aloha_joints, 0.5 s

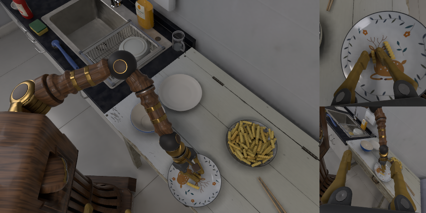R joints 144 72 46 138 -16 -22 105, 340 -99 300, 18 94 -28, 97 -12 22, 100. L joints 109 20 43 90 68 21 60, 606 79 27, 52 -33 -79, -54 -84 0, 19. Torso joints 349. Camera 497 -176 1020, -4 48 -87, 100 4 -3
[1.896, 0.349, 0.753, 1.579, 1.181, 0.365, 1.046, 0.19, 2.511, 1.252, 0.811, 2.414, -0.277, -0.382, 1.825, 1.00, 0.349]

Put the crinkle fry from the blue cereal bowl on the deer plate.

[2.001, 0.359, 0.734, 1.635, 1.307, 0.373, 0.972, 0.19, 2.512, 1.252, 0.811, 2.415, -0.277, -0.382, 1.826, 1.00, 0.349]
